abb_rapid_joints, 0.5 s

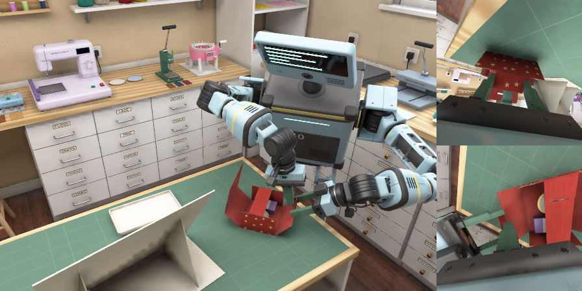R joints 146 12 -109 81 -57 70 61, 541 14 92, -2 23 -97, 0 -97 -23, 0. L joints 105 40 -70 100 114 -53 -42, 537 35 75, 2 -85 -53, 100 2 0, 59. Torso joints 331. Base. Camera 1406 101 798, -80 -30 -51, -35 94 -1
T_ROB_R: MoveAbsJ [146.0,12.1,-108.8,81.2,-57.0,70.1,60.9], vmax, fine, tool0;
T_ROB_R: g_MoveTo 0.0;
T_ROB_L: MoveAbsJ [105.1,40.2,-69.6,99.7,113.5,-53.4,-42.0], vmax, fine, tool0;
T_ROB_L: g_MoveTo 58.8;
Set_torso [331.0];
Set_base [0.0,0.0,0.0];

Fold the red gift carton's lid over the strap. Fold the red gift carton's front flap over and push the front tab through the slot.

T_ROB_R: MoveAbsJ [145.8,11.7,-108.8,80.8,-57.0,70.1,60.9], vmax, fine, tool0;
T_ROB_R: g_MoveTo 0.1;
T_ROB_L: MoveAbsJ [105.1,40.2,-69.6,99.7,113.6,-53.3,-42.0], vmax, fine, tool0;
T_ROB_L: g_MoveTo 52.8;
Set_base [0.0,0.1,0.0];
